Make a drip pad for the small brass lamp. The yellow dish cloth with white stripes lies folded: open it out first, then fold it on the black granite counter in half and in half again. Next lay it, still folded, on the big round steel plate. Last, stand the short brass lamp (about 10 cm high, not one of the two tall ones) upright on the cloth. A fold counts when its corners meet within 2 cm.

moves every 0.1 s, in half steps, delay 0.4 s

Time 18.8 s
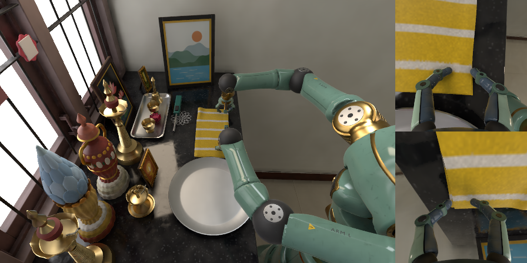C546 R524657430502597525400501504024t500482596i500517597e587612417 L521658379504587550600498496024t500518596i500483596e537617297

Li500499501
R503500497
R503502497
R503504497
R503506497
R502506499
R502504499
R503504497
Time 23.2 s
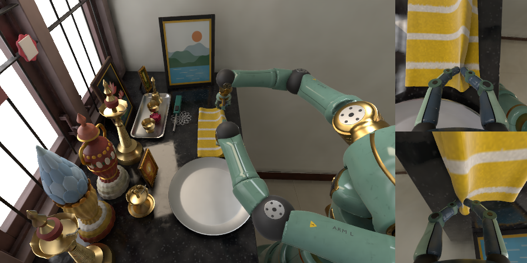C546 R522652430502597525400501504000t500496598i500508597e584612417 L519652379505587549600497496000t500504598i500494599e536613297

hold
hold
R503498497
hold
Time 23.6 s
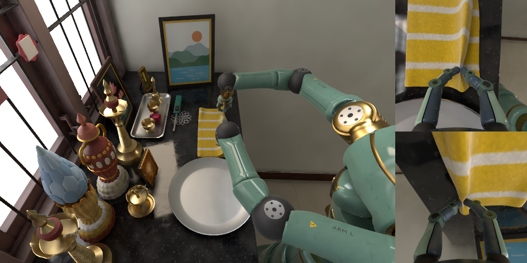C546 R524656430502597525400501504000t500496598i500508597e586612417 L519652380505587549600497496000t500504598i500494599e536613297

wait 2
Ri500488495
Rt500503498i500493497
Rt500492499i500504499
Rt500485499i500511499
Rt500485499i500513500
Ri500509500
Rt500497500
hold
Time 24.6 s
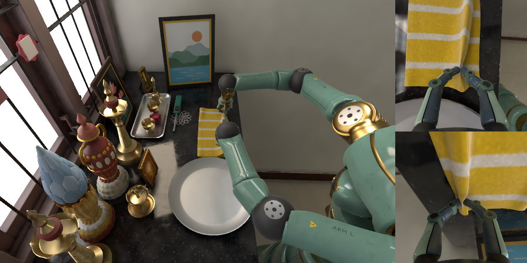C546 R524657430502597525400501504002t500494597i500507597e587612417 L519652379505587549600497496000t500504598i500494599e536613297

hold
hold
R501500483
R501500470
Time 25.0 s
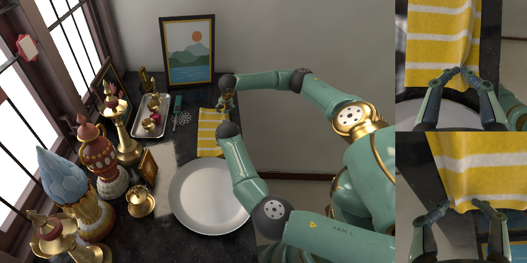C546 R524657430502597525400501504028t500480597i500519597e587612417 L519652379505587549600497496000t500504598i500494599e536613297

R503500476
hold
R503498497
hold
Rt500505500i500495500
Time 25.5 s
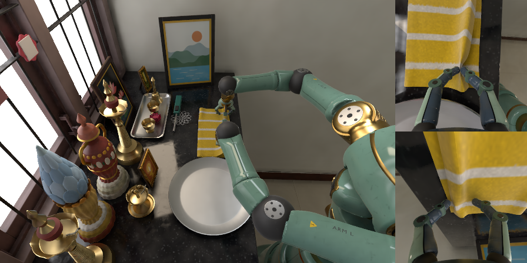C546 R524657427502597525400501504028t500480597i500519597e586612417 L519652379505587549600497496000t500504598i500494599e536613297

hold
Rt500506500i500495500
Rt500506500i500495500
Rt500506500i500495500
Rt500506500i500495500
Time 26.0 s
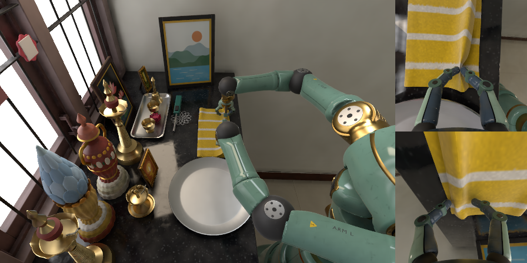C546 R524658426502597525400501504023t500483597i500517597e586612417 L519652380505587549600497496000t500504598i500494599e536613297

Rt500506500i500495500
Rt500506500i500495500
Rt500506500i500495500
Rt500507499i500494499
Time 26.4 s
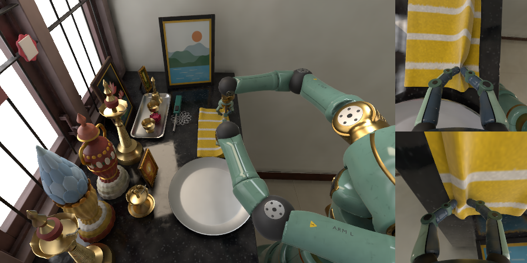C546 R524658426502597525400501504010t500490597i500512597e586612417 L519652379505587549600497496000t500504598i500494599e536613297

Rt500507499i500492499
Ri500492499
Rt500503499i500493499
Rt500508496i500488495
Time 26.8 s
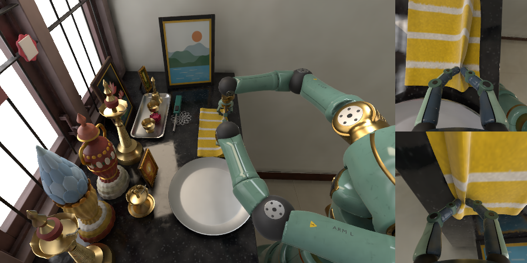C546 R524657426502597525400501504002t500496597i500509598e586612417 L519652379505587549600497496000t500504598i500494599e536613297

Rt500511495i500486493
hold
hold
Rt500510495
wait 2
R497486497
R493476498
R490472498
R492474497
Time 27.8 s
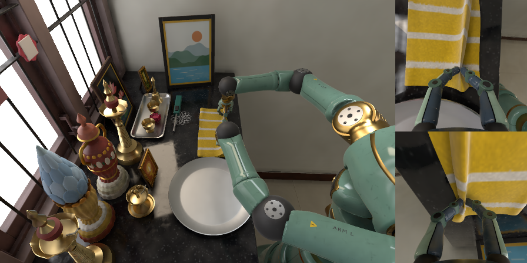C546 R524657426502597525400501504000t500498598i500509598e586612417 L519652380505587549600497496000t500504598i500494599e536613297

R497482497
hold
hold
hold
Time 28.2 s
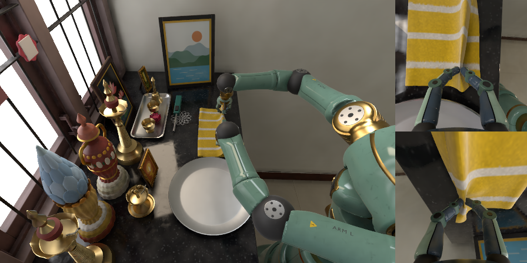C546 R522653426502597525400501504000t500498598i500509598e585613417 L519652380505587549600497496000t500504598i500494599e536613297

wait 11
R507514499
R511526498
R510520496
hold
hold
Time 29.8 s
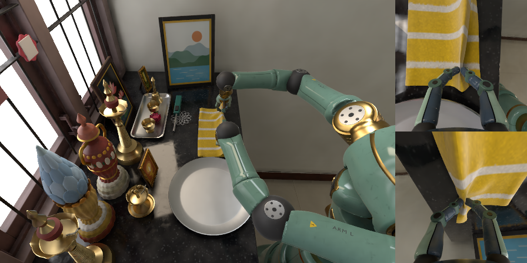C546 R522652426502597525400501504000t500498598i500509598e584613417 L519652379505587549600497496000t500504598i500494599e536613297

hold
hold
hold
hold
